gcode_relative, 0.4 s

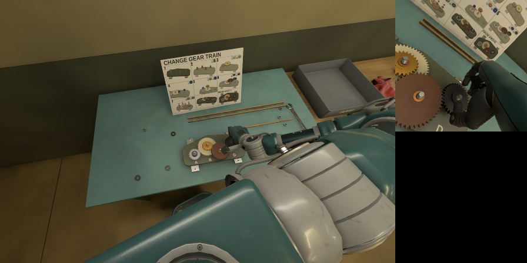R 300 -308 925, 3 -1 -100, 97 -25 3, 20, tips 17 23 107, 17 71 108, 6 44 74, -10 40 65, -22 40 59. Base. Camera 107 -33 1615, 40 -19 -90, -43 -90 0

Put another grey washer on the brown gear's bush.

G91 G1 X7.3 Y82.8 Z8.2 A0.0 B0.0 C0.0 S20.0
M100 (ring) 0.0 1.1 0.2
M100 (little) 1.0 -1.3 1.9
